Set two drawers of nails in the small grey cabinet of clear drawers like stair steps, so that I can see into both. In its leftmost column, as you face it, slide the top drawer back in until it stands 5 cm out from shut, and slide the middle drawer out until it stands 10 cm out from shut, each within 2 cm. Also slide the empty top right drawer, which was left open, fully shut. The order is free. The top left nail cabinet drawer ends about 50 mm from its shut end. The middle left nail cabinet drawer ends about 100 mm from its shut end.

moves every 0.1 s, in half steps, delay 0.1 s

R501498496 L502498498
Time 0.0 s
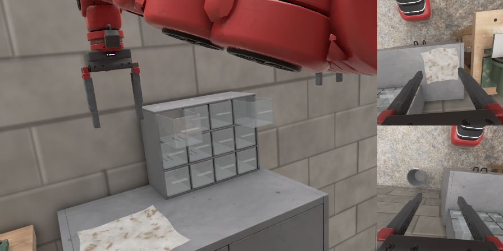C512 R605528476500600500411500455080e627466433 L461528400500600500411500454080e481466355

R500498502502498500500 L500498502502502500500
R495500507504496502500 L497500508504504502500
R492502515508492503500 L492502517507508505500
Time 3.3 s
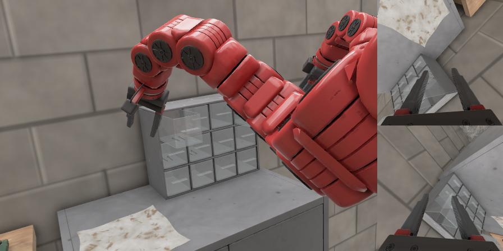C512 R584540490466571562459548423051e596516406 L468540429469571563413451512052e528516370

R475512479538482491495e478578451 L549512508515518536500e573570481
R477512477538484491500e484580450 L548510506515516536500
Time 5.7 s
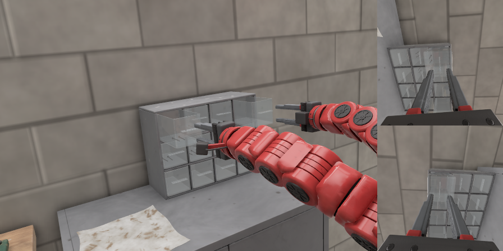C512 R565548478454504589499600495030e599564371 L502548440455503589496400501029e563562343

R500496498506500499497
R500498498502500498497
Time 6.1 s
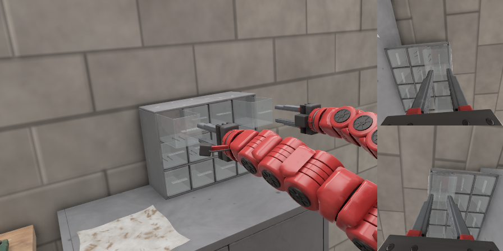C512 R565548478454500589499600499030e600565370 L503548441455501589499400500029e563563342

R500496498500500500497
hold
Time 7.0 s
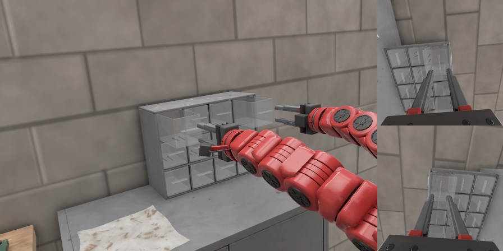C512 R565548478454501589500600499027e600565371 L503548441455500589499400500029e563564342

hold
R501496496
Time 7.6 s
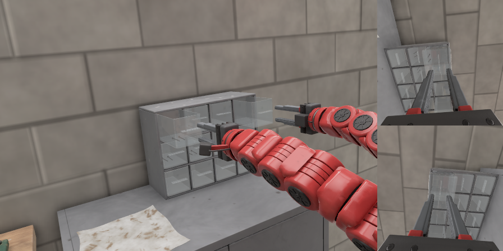C512 R565547478454501589500600499027e600565370 L503548441455500589499400500029e563563342

R489498519
R485500524
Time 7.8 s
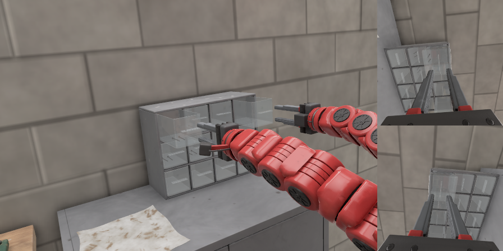C512 R564547478454500589500600499027e600565371 L503548441455500589499400500029e563563342

R482502530
R481502536
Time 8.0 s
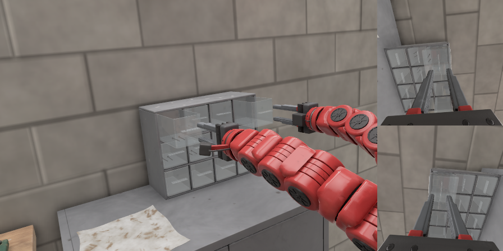C512 R563547480454500589499600499027e600565373 L503548441455500589499400500029e563563342

R483498536
R483494536
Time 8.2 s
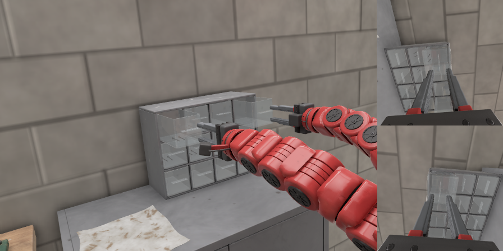C512 R562548482454501589500600499027e599565375 L503548441455500589499400500029e563563342

R484494532
R484496530
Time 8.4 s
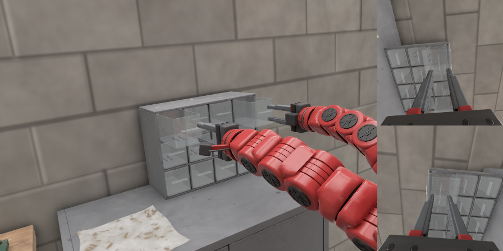C512 R561548485454500589499600499027e599564378 L503548441455500589499400500029e563563342

R486496526
R487496524
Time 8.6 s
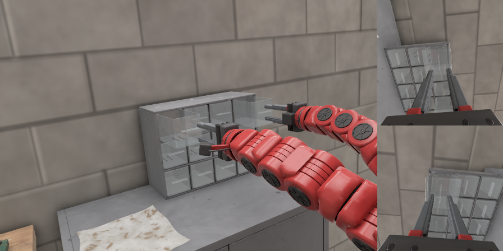C512 R559548489454500589500600499027e598563381 L503548441455500589499400500029e563563342

R487496521
R487496521
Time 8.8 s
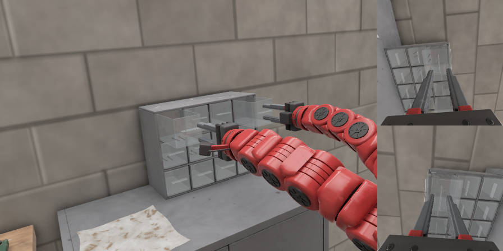C512 R558547490454500589500600499027e598563383 L503548441455500589499400500029e563563342

R487496521
R487494523
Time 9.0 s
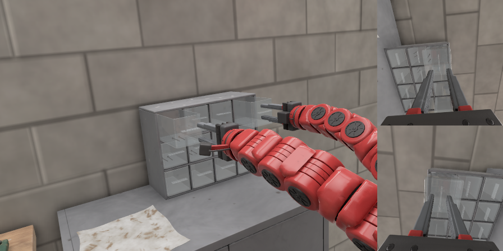C512 R557547493454500589500600499027e598562385 L503548441455500589499400500029e563563342

R484496526e490484529
R484496530e490482533
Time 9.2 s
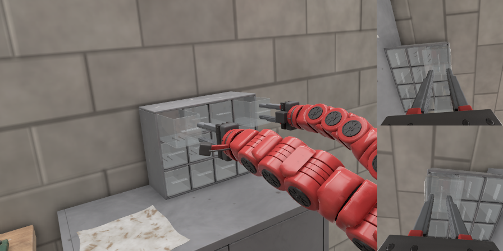C512 R556547494454500589500600499027e597562386 L503548441455500589499400500029e563563342

R484498532
R484496532
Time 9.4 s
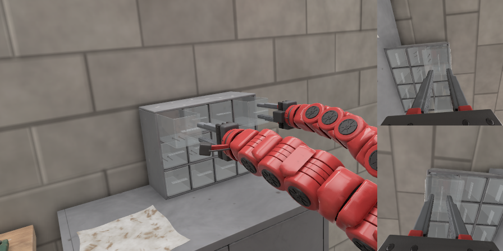C512 R555547496454500589499600499027e597560389 L503548441455500589499400500029e563563342

R484498532
R482498532
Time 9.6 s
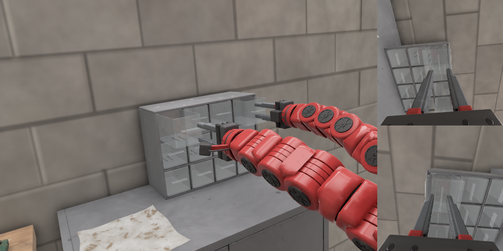C512 R554547499454500589499600500027e596559391 L503548441455500589499400500029e563563342

R482496532
R484496532
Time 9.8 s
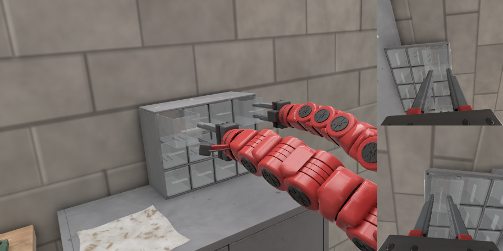C512 R552547502454500589500600499027e596558394 L503548441455500589499400500029e563563342

R484500530
R486498528
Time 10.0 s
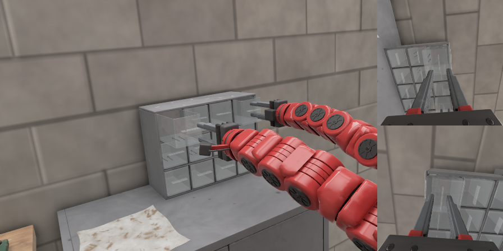C512 R551547505454500589499600500027e596557397 L503548441455500589499400500029e563563342

R488494527
R489496525
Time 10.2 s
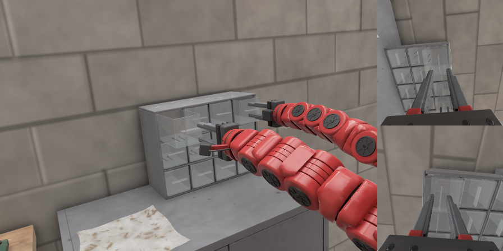C512 R549547508454500589500600499027e596556399 L503548441455500589499400500029e563563342

R489498519
R490498515
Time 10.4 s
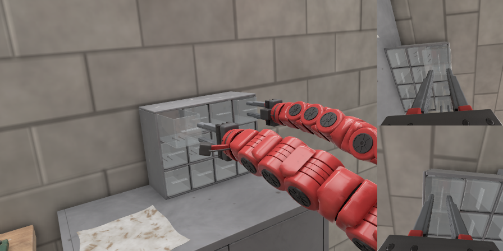C512 R549547509454500589499600500027e596555402 L503548441455500589499400500029e563563342

R492496513
R493496511
